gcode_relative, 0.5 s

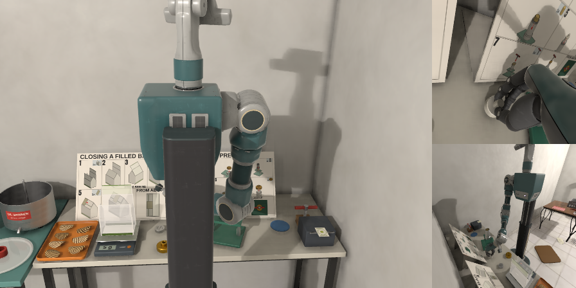R 445 3 795, -2 -2 -100, 77 -63 0, 3, tips 15 36 124, 24 58 126, 5 50 123, -10 41 57, -22 40 52. Base. Camera -869 -4 1688, 92 -7 -38, -7 -100 2

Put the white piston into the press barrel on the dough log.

G91 G1 X-19.3 Y-39.1 Z103.1 A0.4 B0.3 C21.5 S0.5
M100 (thumb) 1.6 3.6 -1.3
M100 (index) -0.5 -3.2 -1.2
M100 (ring) -0.8 2.6 -2.5
